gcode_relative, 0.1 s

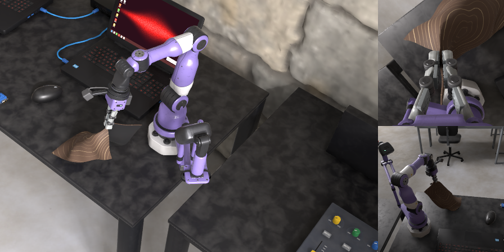R 219 123 962, 21 11 -97, 28 -96 -5, 3. Camera 287 1290 2234, -18 -66 -73, -98 13 12

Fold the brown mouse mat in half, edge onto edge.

G91 G1 X-1.2 Y-1.7 Z13.6 A0.4 B-0.8 C-0.5 S0.0
